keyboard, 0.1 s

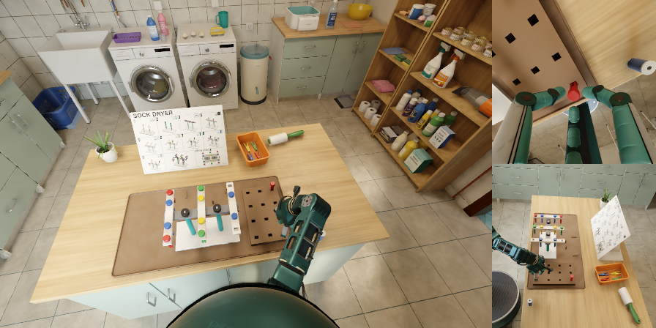R 150 784 375, 0 100 0, 63 0 -78, 33, tips 0 -25 153, 21 12 152, -21 12 152. Base. Head 5 49. Camera 1735, 0 75 66, 100 0 0

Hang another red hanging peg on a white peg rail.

> f4 x5 thumb 0 3 1 index -2 -1 0 middle 3 -1 1
